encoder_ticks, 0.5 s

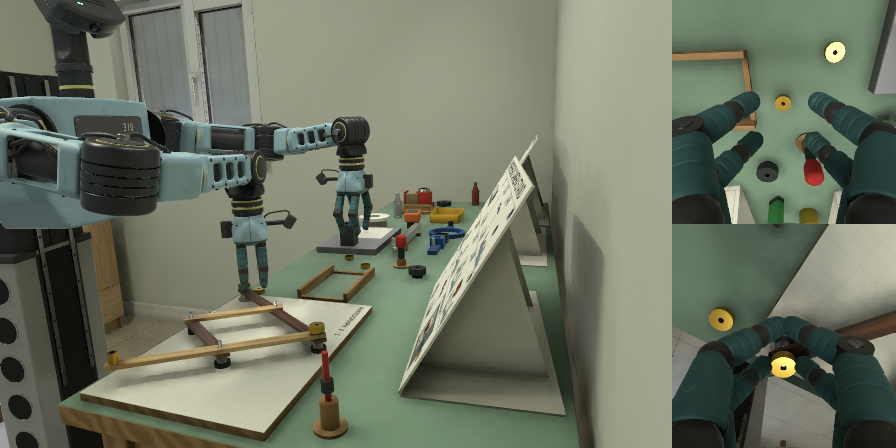R joints 80 18 -92 105 -101 88 -27, 378 10 37, 0 0 -100, 41 -91 0, 0, tips 19 -5 130, 19 6 130, -19 16 130, -19 -17 131. L joints 77 47 -75 85 -99 96 114, 536 261 91, -1 0 -100, 21 98 0, 36, tips 19 26 131, 19 -26 131, -19 -26 131, -19 26 131. Torso joints 631. Base. Camera 743 -838 326, -22 96 -20, 98 21 -5
2953,2249,1001,3240,899,3046,1743,0,19,-5,130,19,6,130,-19,16,130,-19,-17,131,2930,2582,1200,3015,922,3135,3347,36,19,26,131,19,-26,131,-19,-26,131,-19,26,131,631,0,0,2048

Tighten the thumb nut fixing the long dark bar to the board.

2942,2263,1013,3247,892,3056,1953,0,19,4,125,19,-9,123,-19,2,125,-19,-1,124,2929,2582,1200,3015,922,3135,3347,36,19,26,131,19,-25,131,-19,-25,131,-19,26,132,631,0,0,2048
